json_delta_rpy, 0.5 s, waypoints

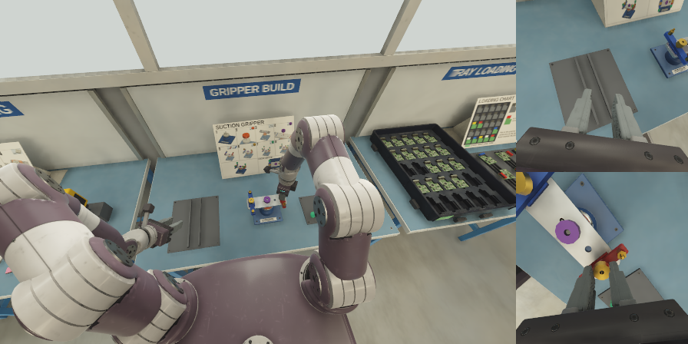R 437 -189 132, 1 1 -100, 88 -48 1, 24. L 342 256 200, 58 -31 -75, -48 -88 -1, 32. Base. Camera 16 -11 889, 60 -9 -80, -15 -99 0

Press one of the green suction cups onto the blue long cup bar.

{"right": {"position": {"x": 0.0, "y": 0.4, "z": 4.3}, "rotation": {"roll": -0.1, "pitch": -0.2, "yaw": -0.5}, "grip": 0.42}, "left": {"position": {"x": -0.2, "y": 0.2, "z": 0.0}}, "base": {"forward": -0.1, "left": 0.0, "turn_left": 0.0}}
